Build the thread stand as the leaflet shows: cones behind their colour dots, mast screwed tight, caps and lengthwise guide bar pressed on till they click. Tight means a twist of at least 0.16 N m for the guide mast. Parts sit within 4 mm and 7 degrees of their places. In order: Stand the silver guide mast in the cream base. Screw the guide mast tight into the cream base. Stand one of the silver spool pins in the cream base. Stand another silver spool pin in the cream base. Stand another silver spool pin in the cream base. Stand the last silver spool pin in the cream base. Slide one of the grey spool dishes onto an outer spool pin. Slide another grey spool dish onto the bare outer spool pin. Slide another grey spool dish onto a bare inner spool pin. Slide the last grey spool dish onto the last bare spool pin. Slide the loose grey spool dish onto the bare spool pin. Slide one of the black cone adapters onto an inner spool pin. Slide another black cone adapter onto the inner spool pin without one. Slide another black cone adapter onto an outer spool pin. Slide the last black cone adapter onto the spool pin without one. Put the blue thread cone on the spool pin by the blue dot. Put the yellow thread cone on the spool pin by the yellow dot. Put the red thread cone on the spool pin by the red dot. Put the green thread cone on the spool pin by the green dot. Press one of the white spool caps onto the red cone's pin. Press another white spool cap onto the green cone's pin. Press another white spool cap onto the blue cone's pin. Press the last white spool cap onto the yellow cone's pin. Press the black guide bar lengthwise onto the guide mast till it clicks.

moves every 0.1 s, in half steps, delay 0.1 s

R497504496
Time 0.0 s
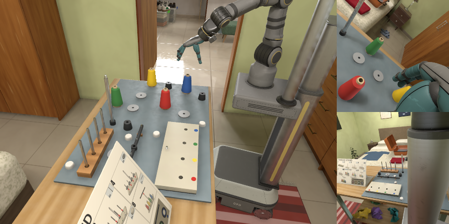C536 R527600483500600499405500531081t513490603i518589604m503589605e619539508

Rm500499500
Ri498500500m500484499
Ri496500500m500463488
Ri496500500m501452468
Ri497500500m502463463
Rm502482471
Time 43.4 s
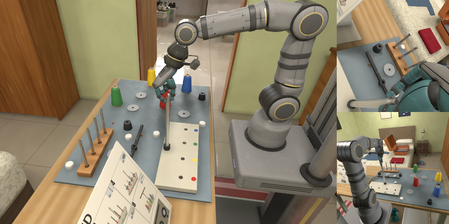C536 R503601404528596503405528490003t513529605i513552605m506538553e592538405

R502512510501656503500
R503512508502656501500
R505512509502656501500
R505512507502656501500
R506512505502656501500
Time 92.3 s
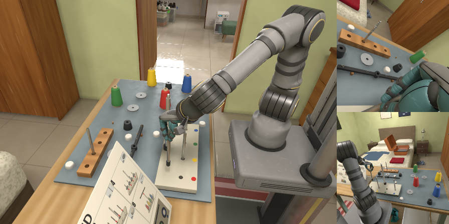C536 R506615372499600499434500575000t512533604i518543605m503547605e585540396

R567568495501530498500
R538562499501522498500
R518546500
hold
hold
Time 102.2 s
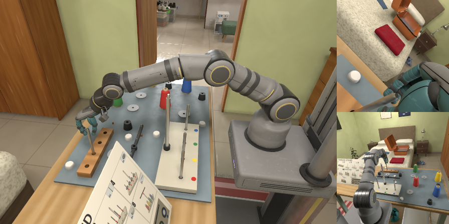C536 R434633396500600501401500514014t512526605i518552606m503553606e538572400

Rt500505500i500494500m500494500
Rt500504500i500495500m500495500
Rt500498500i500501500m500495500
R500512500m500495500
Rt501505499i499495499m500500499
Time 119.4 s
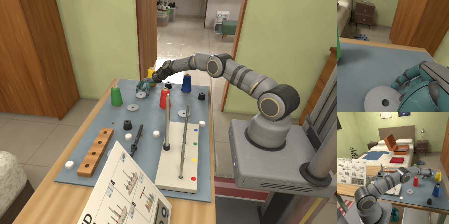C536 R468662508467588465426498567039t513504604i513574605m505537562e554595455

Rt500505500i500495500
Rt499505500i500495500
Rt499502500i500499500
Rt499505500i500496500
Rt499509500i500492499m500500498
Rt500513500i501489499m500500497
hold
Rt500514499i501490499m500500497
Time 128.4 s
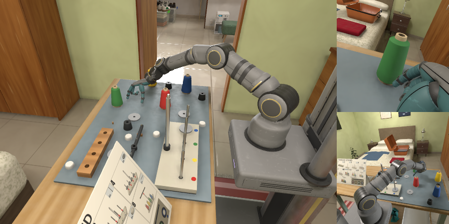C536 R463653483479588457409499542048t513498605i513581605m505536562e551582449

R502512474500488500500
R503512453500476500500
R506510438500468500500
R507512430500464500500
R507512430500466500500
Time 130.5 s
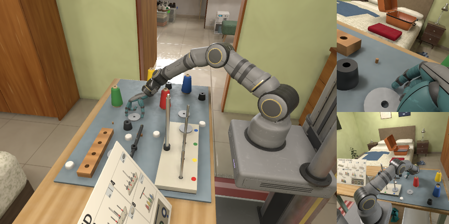C536 R465661460493588453401499513042t513502605i513576605m505536562e551581447

Rt500503500i500496500
Rt499504500i500496500
R498516499i500496500
Ri500495500
Rt499504500
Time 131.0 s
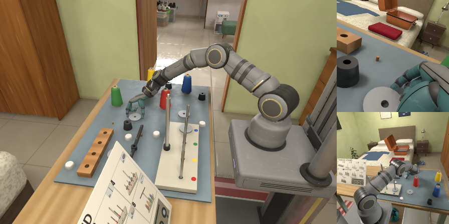C536 R465662460493588453401499513039t514503605i513571605m505536562e550581447

Ri500495500
Rt499501500i500499500
Rt498505500i500495500m500500499
Rt499509500i501491499m500500497
Rt499512500i501489499
R500512500t499512500m500500497
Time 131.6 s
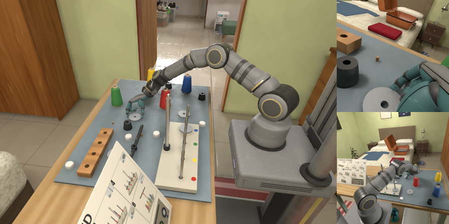C536 R465662460493588453401499513037t514503604i513569605m505537561e550581447

R498498499t499514500i501489499m500500497
R498478499i500490499
R498446499m500500497
R500418500i500489499
R500392500
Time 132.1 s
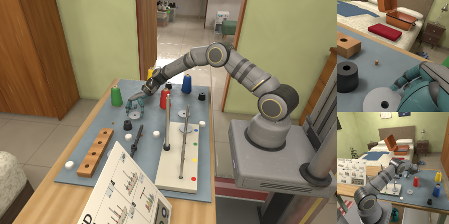C536 R464658460493588453401499513035t513505605i513568605m505537557e551579446

R502376501m500500498
R503380499
R503394499498500499500
R500422500m500501498
R500446500
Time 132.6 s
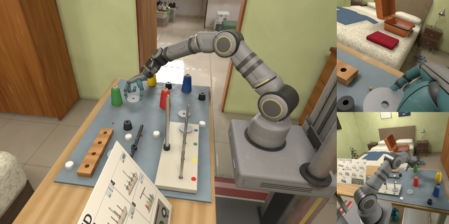C536 R465634460493588453401499513035t513505605i512568605m505537554e555567441

R500474500
R500492500
hold
hold
hold
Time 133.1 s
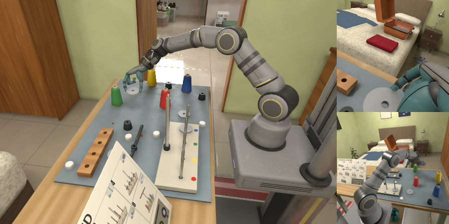C536 R465626460493588452401499514035t513505605i512568605m505538553e556564439

hold
B500503500
B500511500
B501523500
B501536500
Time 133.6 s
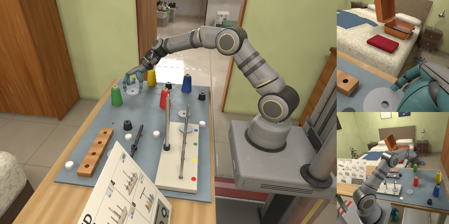C536 R464626457493587452401499513035t513505605i512568605m505538553e556564437

B501546500
B501554500
B501561500
B502565500
B502565501
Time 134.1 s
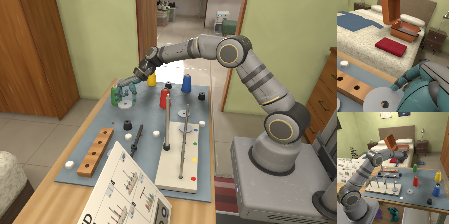C536 R460625430493587452401499513035t513505605i512568605m505538553e552564412

B501563501
B501560500
B501554500
B501545500
B501534500
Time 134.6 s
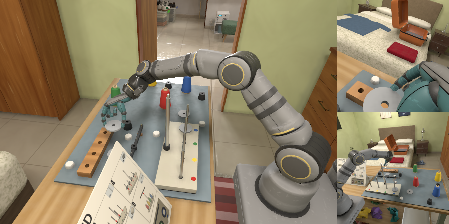C536 R455625397493588452401499513035t513505605i512568605m505538553e547564380

B501522500
B501510500
hold
hold
hold
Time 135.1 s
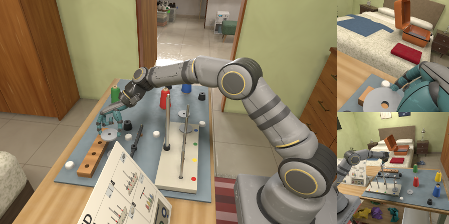C536 R454627390493588452401499513035t513505605i512568605m505538553e545565370

hold
hold
R500512500
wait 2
R503484499
R507466495
R523444485
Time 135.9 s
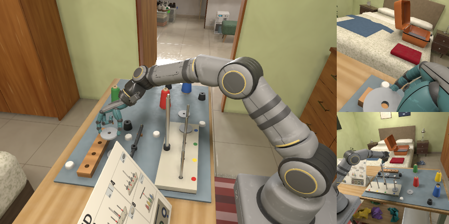C536 R454625390493588452401499513035t513505605i512568605m505538553e545564369

R544438470
R576444450
R607462432
R634482425
R651498431
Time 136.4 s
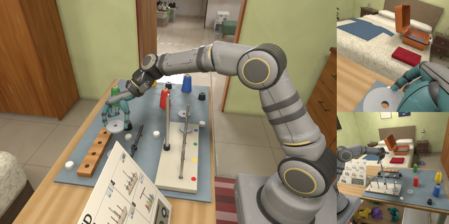C536 R464612383492588452401499514035t513505605i512568605m505538553e555552362

R663508453
R669514478
R667516504
R660520522
R639532530
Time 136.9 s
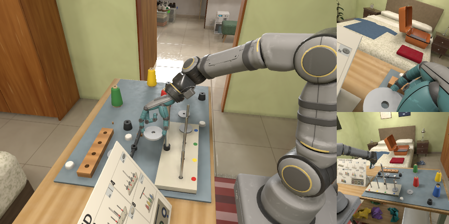C536 R495611375492588453401499514035t513505605i512568605m505538553e575540346

R612544530
R576552522
R546552516
R522542509501500498500
hold
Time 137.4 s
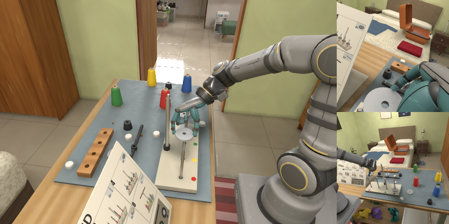C536 R516616380492588452401499514035t513505605i512568605m505538553e580539343

hold
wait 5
R497512501
hold
hold
R494514486
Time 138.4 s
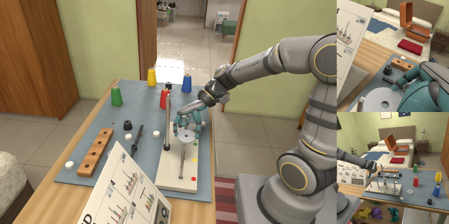C536 R517618380493588453401499514035t513505605i512568605m505538553e579539344

R491518473t501512499
R487522458
R485526453
R485528457
R489532468
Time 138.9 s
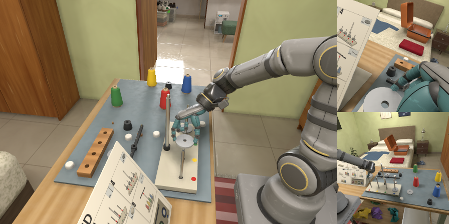C536 R515620375493588453401499514035t514505604i512568605m505538553e580539341

R494536481
R495540491
R499548497
R498556499
R500572500
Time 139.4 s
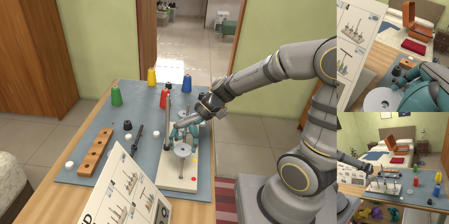C536 R514625371493588453401499514035t514505604i512568605m505538553e579539342

R500590500
R499610502
R499622502
R500620500
R500608500
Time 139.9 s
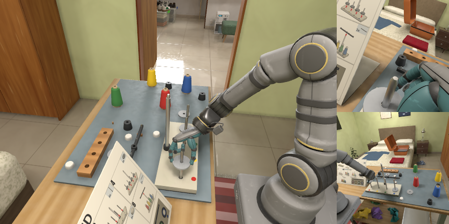C536 R514640371493588452401499513035t514505604i512568605m505538553e573542353

R500588500
R500566500t500509500i501491499
R500544500t500503500i500497500
R498526499t500499500i500501500
Rt500499500i500502500
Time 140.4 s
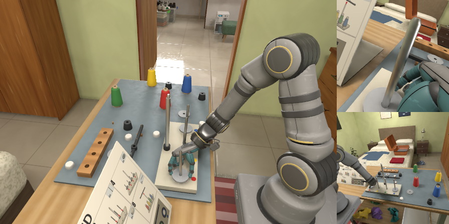C536 R514655371493588452401499514036t514505604i512568605m505538553e567548364

Rt500499500i500502500
Rt500498500i500503500
Rt500495500i500507500m500500501
Rt499494500i500508500m500499505
Rt499497500m500498506
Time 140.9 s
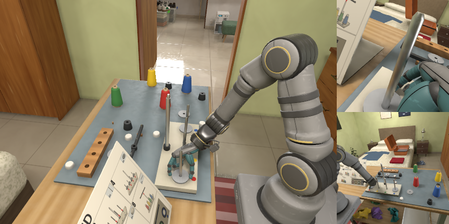C536 R514655371493588453401499514042t514501604i512573605m505538553e566548364

R500508500m500499506
R500492500i501503500m500500505
R500472500500502500500m500501504
R500442500500506500500
R501416503500512500500
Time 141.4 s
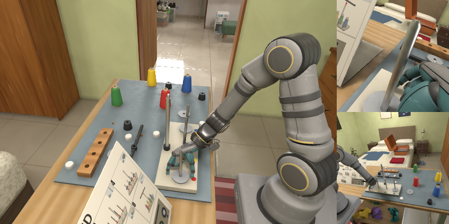C536 R514653371493588453401499514048t513498604i513580605m505536561e567547362

R503388508500516500500
R509370518500520500500
R523370544500520500500
R537382576498522499500
R552416608498522499500
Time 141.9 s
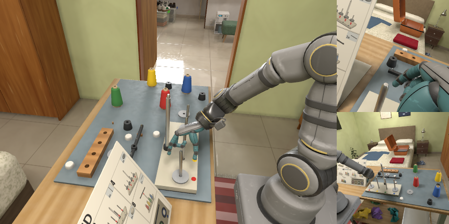C536 R515630373488588454403499524048t513498604i513581605m505537562e579539343

R562450633498524499500
R566480648498524499500
R566498657500524500500
R560508660500524500500
R551512665500524500500
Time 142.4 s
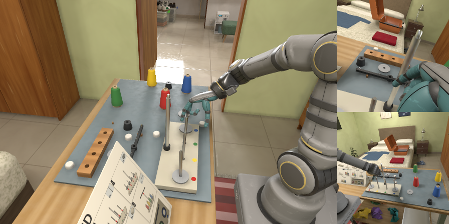C536 R526617398480588456408499539048t513498604i513581605m505537562e580539347

R537514667500524500500e484540606
R521514671502524501500
R505514672502524501500
R492514672502524501500
R482520669502524501500
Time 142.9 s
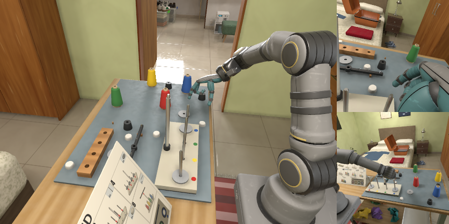C536 R533617431474587459415500553048t513498604i513581605m505537562e576547367

R477532667502524501500
R476564651502524501500
R476596631502524501500
R480630595502524501500
R487650563502524501500
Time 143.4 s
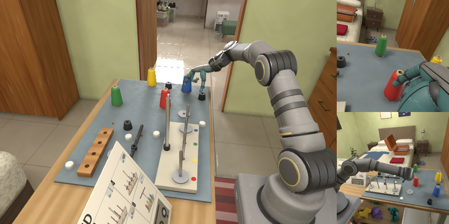C536 R530623463468587463425500566048t513498604i513581605m505537562e573568388

R491650531504522502500
R496636513504520502500
R496610503502516501500
R498586499
R498556499501506498500
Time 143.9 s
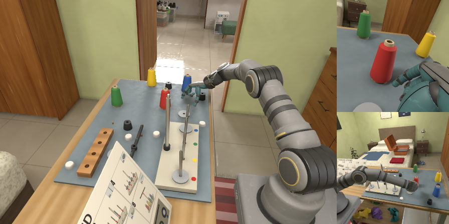C536 R529647471463587469434499575048t513498604i513581605m505537562e572580395

R498536499
hold
hold
hold
hold
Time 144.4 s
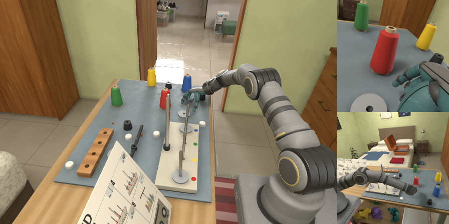C536 R528653471463588470436499577048t513498604i513581605m505537562e572582396

R492520494
R484532488
R478546481
R475554479t500504500i500497500
R482554482502500501500t500506500i500495500
R489548490
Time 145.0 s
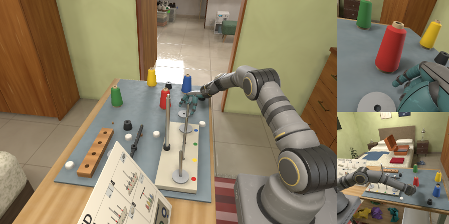C536 R526657469463588470436499577047t513499604i513580605m505537562e571583396

R495536496t500505500i500495500
Rt500505500i500495500
Rt500505500i500495500
Ri499495500
Rt499505500i500499500
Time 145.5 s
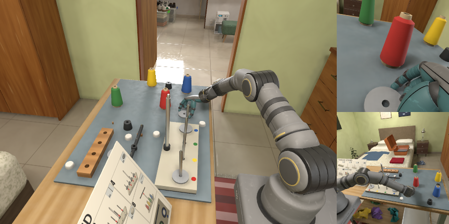C536 R525662467462588470436499577037t514504604i513572605m505537562e571584396

Rt499504500i500497500
Rt499508500i501493500m500500498
Rt499512500i501489499m500500497
hold
Rt499514500i500490499m500500497
hold
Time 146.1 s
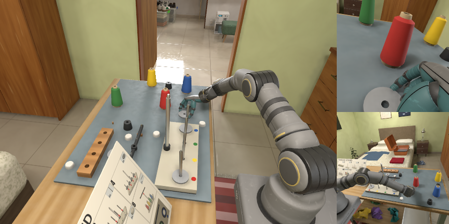C536 R525662467462588470436499577036t514505604i513569605m505537559e571584396

Rm500500497
R498512499i501490499
R498500499
R497480501500498500500t499514499m500500498
R497452501500496500500
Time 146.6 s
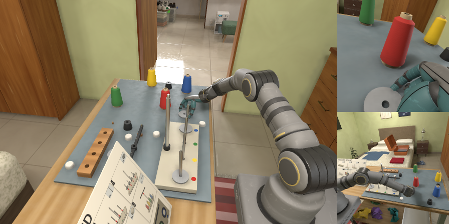C536 R525661467462588470436499577035t513506605i513569605m505537556e571584396

R498426499500492500500
R498400499500490500500t501513499m500500498
R499380497500486500500
R500364487500484500500
R501362471500484500500
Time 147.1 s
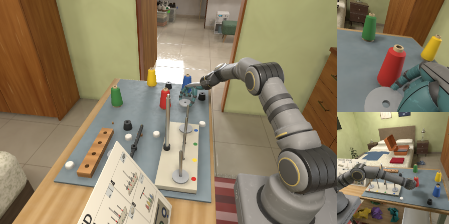C536 R524642467464588468432499573034t512507604i513570605m505537553e571577393

R500374440500484500500
R503396408500482500500
R504428377498482499500
R505460358498482499500t502512499i501488499m500501499
R506488350498482499500
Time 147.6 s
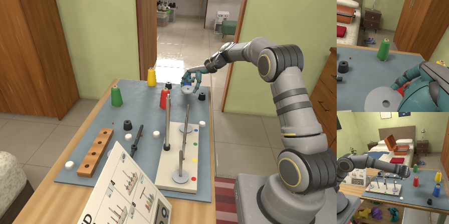C536 R525619453468588465424498565034t512507604i513570605m505537553e573560382

R506506351498484499500
R505516367498486499500
R503522388498488499500
R503526417498490499500
R502528441498492499500
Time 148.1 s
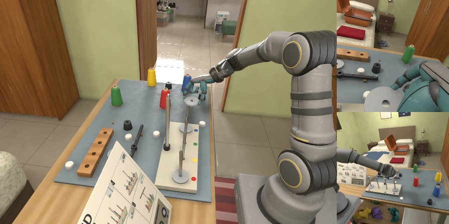C536 R526617427471588462419498558035t513507604i513570605m505538552e576545364

R499526466
hold
hold
R499512497
hold
hold
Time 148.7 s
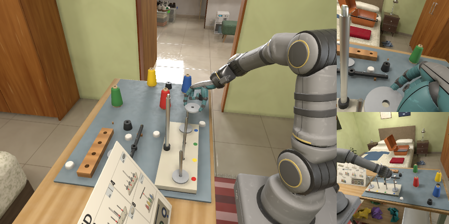C536 R527619421473588461417499556035t513507604i513570605m505538552e577544360

R492514489
R482516478
R473518465
R469522458
R473526465
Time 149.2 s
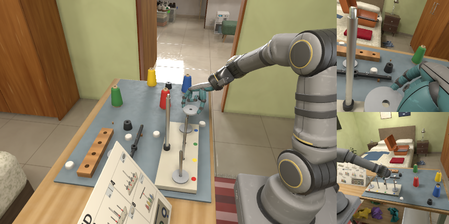C536 R524620417472588461417499556035t513507604i513570605m505538552e577543358

R480530472
R487534485
R493538492
R496546498
R498556499
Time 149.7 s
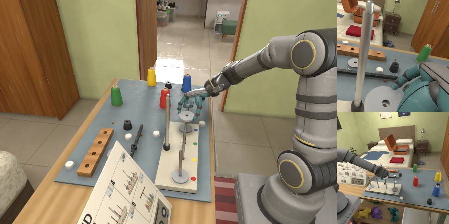C536 R521624413473588461417499556035t513507604i513570605m505538552e577542357

R500574500
R500590500
R500610500
R500620500
R498618499
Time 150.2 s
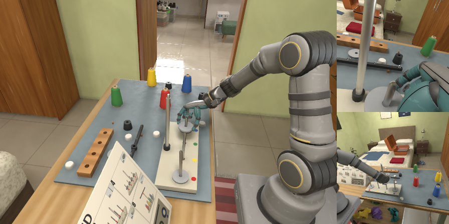C536 R521638413473588460417499555035t513507604i513570605m505538552e575546363

R498608499
R500588500
R500568500t501509500i500491500
R500546500t500503500i500497500
R498532499t500499500i500501500
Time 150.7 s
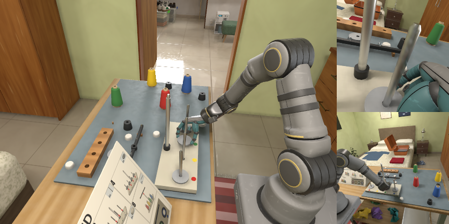C536 R521654413473588460417499556035t513507604i513570605m505538552e572553374

Rt500499500
Rt500498500i500502500
Rt500497500i500502500
Rt499494500i500506500m500500502
Rt499492500i500506500m500499505
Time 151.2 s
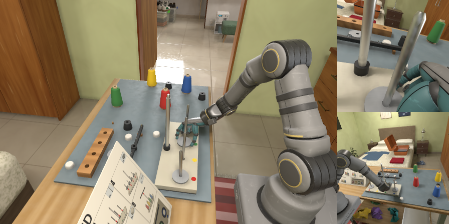C536 R521656413473588461417499556039t514504604i513573605m505538552e571554376

hold
R501510498t498495500m500500505
R501494498t497495499i500502500m500500505
R500474500500502500500
R500444500500506500500t499500500m500499503
